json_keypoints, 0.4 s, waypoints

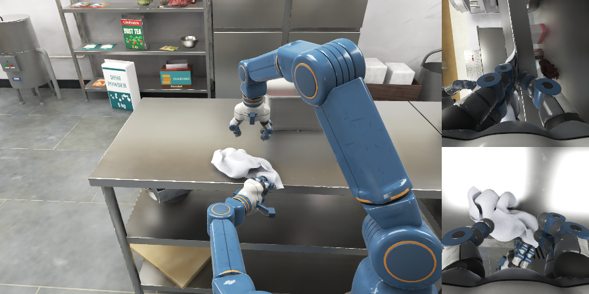R 291 -639 127, 0 -17 -99, -100 0 0, 60, tips 0 -42 116, 15 40 117, -15 40 117. L 247 -505 10, -55 -82 -18, 10 15 -98, 0, tips 0 13 117, 15 -8 120, -15 -10 120. Camera 317 199 635, 7 -82 -56, -100 -7 -2
{"right": {"points": [290.4, -618.2, 245.7, 330.8, -638.6, 127.6, 250.7, -638.6, 127.4], "thumb": [0.0, -42.5, 116.1], "index": [15.4, 40.1, 117.1], "middle": [-15.2, 40.3, 117.2]}, "left": {"points": [313.5, -407.6, 31.6, 248.4, -504.0, 0.4, 246.4, -506.9, 20.1], "thumb": [0.0, 12.9, 117.0], "index": [15.2, -8.4, 119.8], "middle": [-15.2, -9.8, 120.4]}}

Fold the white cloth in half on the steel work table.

{"right": {"points": [290.4, -618.2, 245.7, 330.7, -638.7, 127.6, 250.8, -638.6, 127.3], "thumb": [0.0, -42.0, 115.4], "index": [15.8, 40.4, 117.3], "middle": [-15.4, 41.3, 117.2]}, "left": {"points": [314.7, -406.2, 64.3, 251.3, -503.7, 33.1, 249.4, -506.7, 52.8], "thumb": [0.0, -11.6, 96.3], "index": [15.2, 12.4, 105.9], "middle": [-15.2, 13.1, 105.5]}}
